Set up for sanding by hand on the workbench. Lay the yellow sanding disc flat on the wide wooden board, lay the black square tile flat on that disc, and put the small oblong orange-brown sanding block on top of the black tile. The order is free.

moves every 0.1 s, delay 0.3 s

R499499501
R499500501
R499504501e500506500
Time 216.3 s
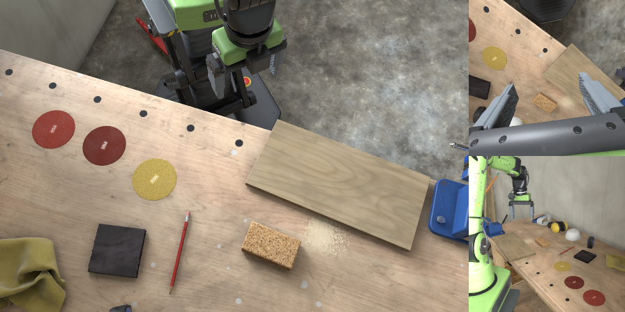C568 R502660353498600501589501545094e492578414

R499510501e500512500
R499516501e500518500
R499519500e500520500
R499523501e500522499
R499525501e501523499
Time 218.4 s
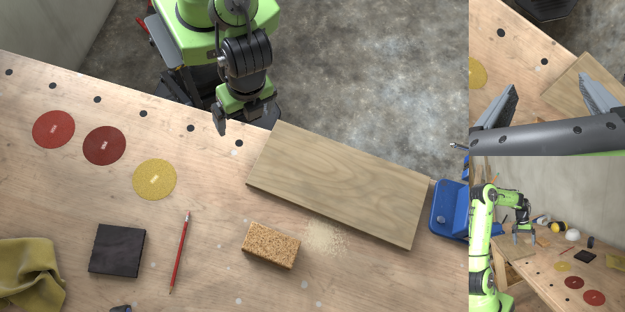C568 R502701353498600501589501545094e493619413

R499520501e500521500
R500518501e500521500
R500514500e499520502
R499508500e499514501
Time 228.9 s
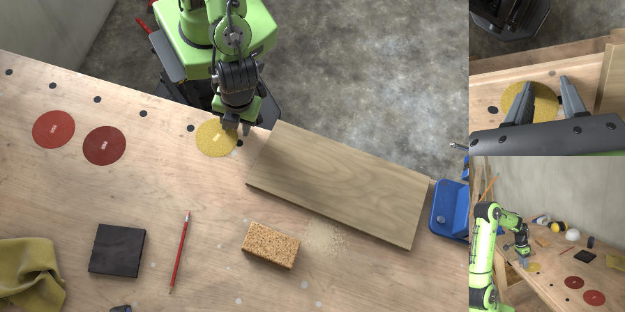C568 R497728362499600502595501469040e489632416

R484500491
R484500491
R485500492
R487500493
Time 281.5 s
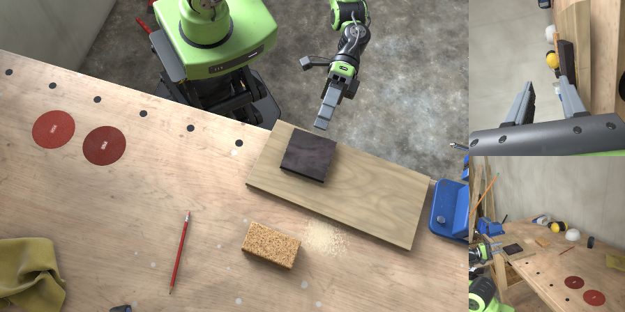C568 R547712360460503408501600503039e554696475

R491486492512496490500
R491486492512496490505
R490485492512495490500
R490486493512495491503
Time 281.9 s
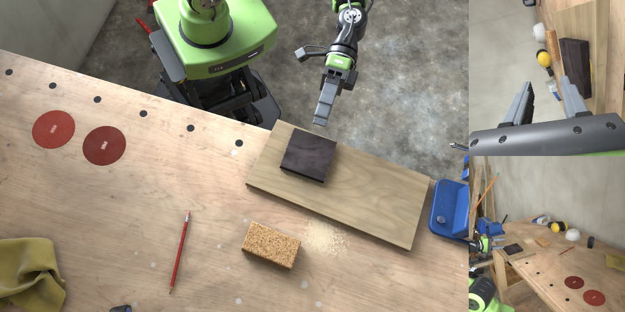C568 R544706357467523408514597519042e550677473

R491487492512496491500
R491489490511496490504
R489495485511496490500
R486502480512496490504e481473468
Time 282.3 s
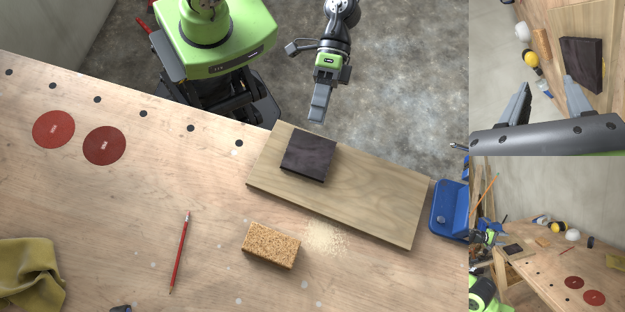C568 R540700353478543412525589537050e541657466

R485506477512495490500
R484507476512495490504
R485507477512496491500
R485507476512496490503
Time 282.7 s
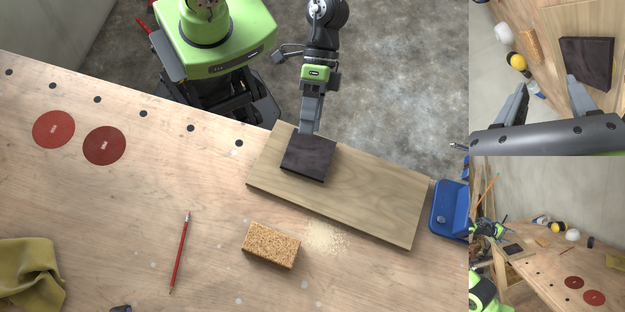C568 R535700345490560420534577554058e532645453

R485507476512495490500
R485506477511495490504
R486506478511496490500
R485507478512496490504
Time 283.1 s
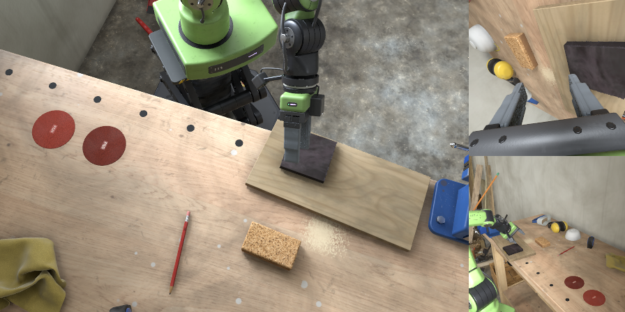C568 R529704334504573432540561568065e522639434

R485507477512495490500
R485507477512495490503
R485507478512496490500
R485507478512496490504
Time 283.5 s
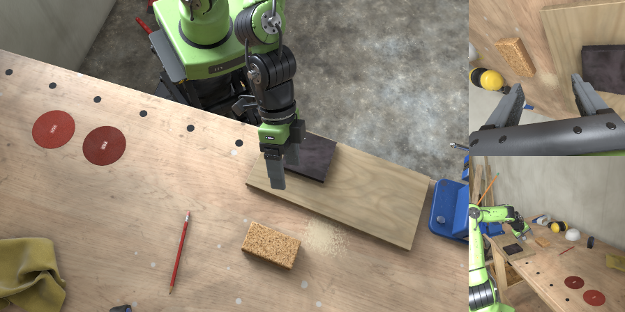C568 R523706324519582446543543580073e512640414

R485507478512496490500
R486508480511496491500
R489508483510496492504
R492506486507497494500
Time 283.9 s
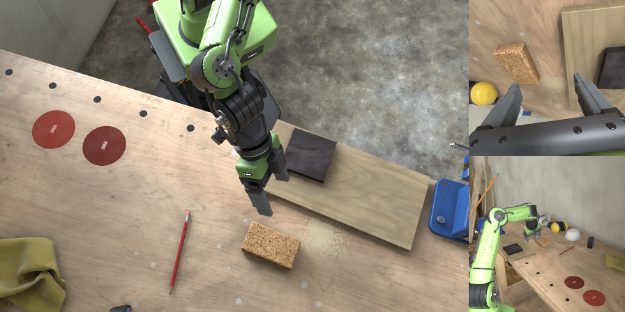C568 R517709314534586462542522588080e495649393

R492504486505498495500
R494503487504498495500
R493505485504500495500
R498510483503500497500
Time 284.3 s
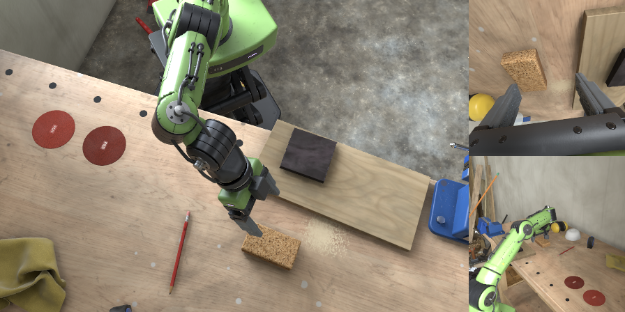C568 R513712307542587475538508592084e475666378

R501514483502500498500
R503513486
R503509492
R503505497
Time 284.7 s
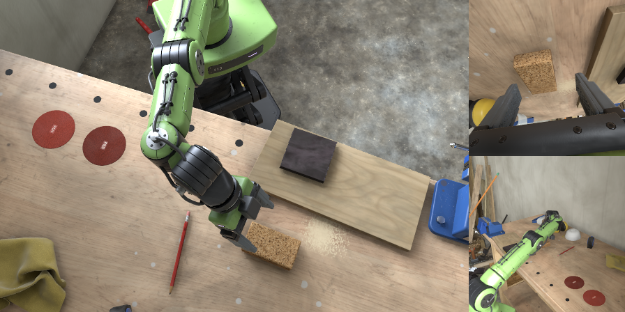C568 R511715300547585479538502592084e471680372

hold
R501500501500500500500
hold
hold
